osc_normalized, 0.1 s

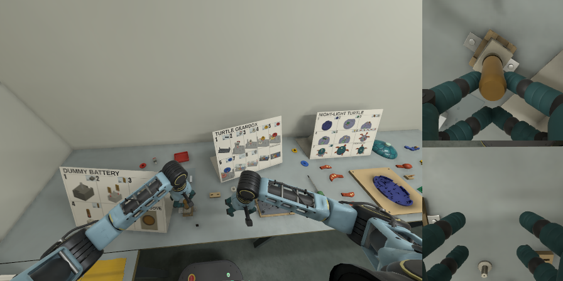R 333 -141 109, 0 0 -100, -1 100 0, 48, tips 19 -32 130, 19 32 131, -19 32 131, -19 -32 131. L 398 98 101, 0 1 -100, -54 84 1, 15, tips 19 15 129, 19 -16 130, -19 -5 127, -19 5 127. Base. Camera 134 -7 742, 70 -5 -72, -8 -100 0

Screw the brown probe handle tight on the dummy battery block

[0.000, 0.000, 0.000, 0.000, 0.000, 0.000, 0.13, 0.000, 0.000, 0.000, 0.000, 0.000, 0.000, 0.000, 0.000, 0.000, 0.000, 0.000, 0.000, 0.003, -0.023, 0.002, 0.005, -0.004, -0.343, 1.00, 0.000, 0.000, 0.000, 0.000, 0.000, 0.000, 0.000, 0.000, 0.000, 0.000, 0.000, 0.000, 0.000, 0.000, 0.000]
